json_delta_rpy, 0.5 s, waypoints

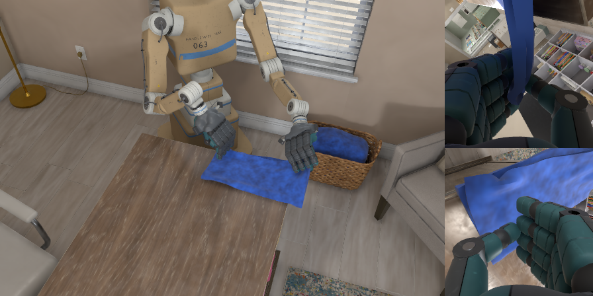R 680 -214 875, 49 27 -83, 72 41 56, 0, tips 0 -11 178, 43 7 183, 14 7 183, -14 7 183, -43 7 183. L 906 43 872, 88 -40 -25, 11 70 -71, 2, tips 0 18 181, 43 -9 184, 14 -9 184, -14 -9 184, -43 -9 184. Camera 1728 -751 2145, -61 31 -73, 45 89 0

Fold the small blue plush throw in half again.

{"right": {"position": {"x": 0.1, "y": -0.5, "z": 0.0}, "thumb": {"thumb_x": 0.0, "thumb_y": 13.0, "thumb_z": -6.6}, "index": {"index_x": 0.0, "index_y": -7.7, "index_z": -2.9}, "middle": {"middle_x": 0.0, "middle_y": -4.7, "middle_z": -2.9}, "ring": {"ring_x": 0.0, "ring_y": -4.7, "ring_z": -2.9}, "little": {"little_x": 0.0, "little_y": -7.7, "little_z": -2.9}}, "left": {"position": {"x": 18.5, "y": -3.7, "z": 22.2}, "rotation": {"roll": 7.5, "pitch": -3.5, "yaw": -3.0}, "grip": 0.00, "thumb": {"thumb_x": 0.0, "thumb_y": -15.1, "thumb_z": -6.1}, "index": {"index_x": 0.0, "index_y": 6.5, "index_z": -2.4}, "middle": {"middle_x": 0.0, "middle_y": 6.5, "middle_z": -2.4}, "ring": {"ring_x": 0.0, "ring_y": 6.5, "ring_z": -2.4}, "little": {"little_x": 0.0, "little_y": 6.5, "little_z": -2.4}}}
